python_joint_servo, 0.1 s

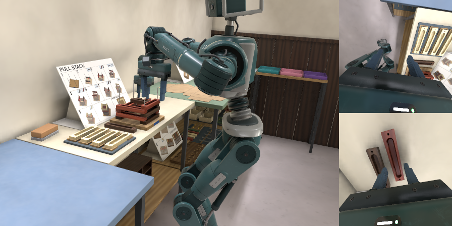R joints 92 58 -108 99 -91 74 -38, 463 -312 48, 0 0 -100, -98 20 0, 45. L joints 91 86 -69 134 106 -106 -62, 290 330 225, 0 0 -100, 93 -37 0, 66. Torso joints 363. Base. Camera 108 1356 493, 11 -95 -30, -99 -13 6
right.servo_j([1.613, 1.017, -1.889, 1.720, -1.593, 1.287, -0.670])
right.gripper.move(0.045)
left.servo_j([1.583, 1.502, -1.198, 2.332, 1.845, -1.845, -1.079])
left.gripper.move(0.066)
torso.move(0.363)
base.move(0.000, 0.000, 0.000)

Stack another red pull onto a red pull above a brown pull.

right.servo_j([1.608, 1.016, -1.891, 1.721, -1.597, 1.282, -0.671])
